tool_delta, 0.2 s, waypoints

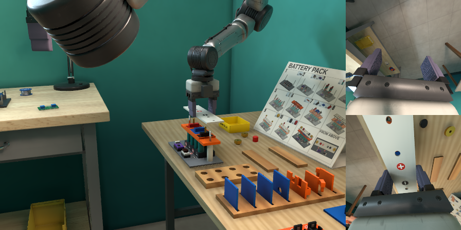R 91 294 1110, 0 100 0, 95 0 30, 56. L -230 45 714, 0 100 0, -23 0 -97, 94. Base. Camera 439, 0 26 96, 100 1 0

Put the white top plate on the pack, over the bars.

R504490511500500500489 L501500500500500500500 B500500500
